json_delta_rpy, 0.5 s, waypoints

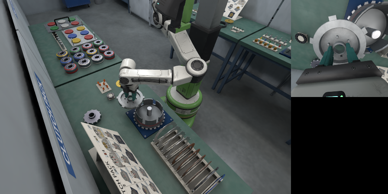R 650 106 1007, 1 0 -100, -44 90 0, 41. Base. Camera 943 669 1721, -39 -53 -75, -81 58 1

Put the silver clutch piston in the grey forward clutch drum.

{"arm": {"position": {"x": -61.3, "y": 108.0, "z": 2.1}, "rotation": {"roll": -0.1, "pitch": 0.5, "yaw": 2.8}, "grip": 0.33}, "base": {"forward": 0.1, "left": -0.1, "turn_left": 0.0}}
